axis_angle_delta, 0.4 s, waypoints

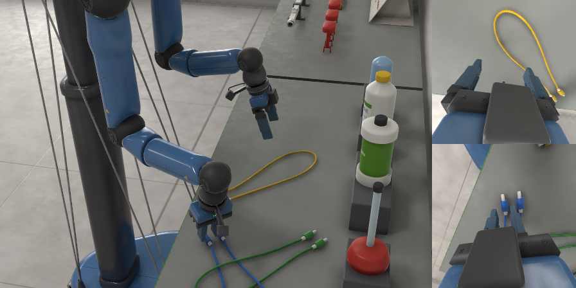R 326 -333 846, -17 20 -97, 75 66 1, 28. L 412 94 913, 28 0 -96, 0 -100 0, 94. Base. Camera 663 -1459 1909, -22 80 -56, 97 24 -3

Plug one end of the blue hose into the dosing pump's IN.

right position: -0.3 0.6 -3.0; rotation: 0.61 0.79 0.00 1.1
left position: 0.0 0.0 0.1
base: 0.0 0.0 0.0
